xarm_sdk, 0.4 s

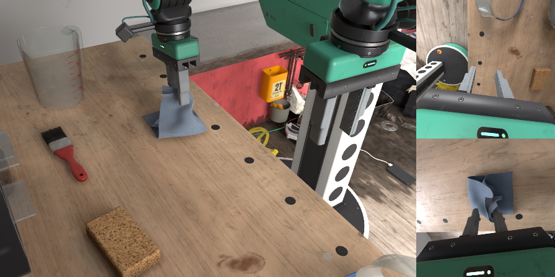R 491 80 68, 0 18 -98, -1 -98 -18, 27. L 455 431 204, -1 0 -100, 100 -9 -1, 40. Camera 830 706 523, -43 -65 -62, -85 52 4
right.set_servo_cartesian([491.3, 80.4, 68.1, -169.5, 0.2, -0.8])
right.set_gripper_position(207)
left.set_servo_cartesian([454.9, 431.4, 204.2, -179.5, 0.3, 84.9])
left.set_gripper_position(307)

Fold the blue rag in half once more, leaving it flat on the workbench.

right.set_servo_cartesian([487.8, 90.1, 68.7, -180.1, 0.1, -1.0])
left.set_servo_cartesian([454.6, 431.1, 204.4, -179.5, 0.3, 84.9])
